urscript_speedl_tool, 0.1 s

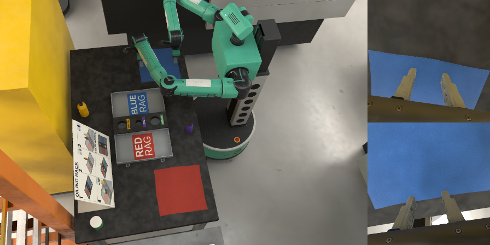R 43 1793 1399, 1 100 0, -15 0 99, 46. L -174 1790 1360, 0 100 0, -16 0 99, 44. Base. Camera 1842, 5 89 46, 100 -6 0

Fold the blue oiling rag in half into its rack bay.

speedl(in_tool([-0.001, -0.004, 0.008, 0.00, 0.00, 0.00]), a=5) # right
rq_move(142) # right
speedl(in_tool([0.000, 0.000, 0.000, 0.00, 0.00, 0.00]), a=5) # left
rq_move(152) # left
set_base([0.000, 0.000, 0.00])
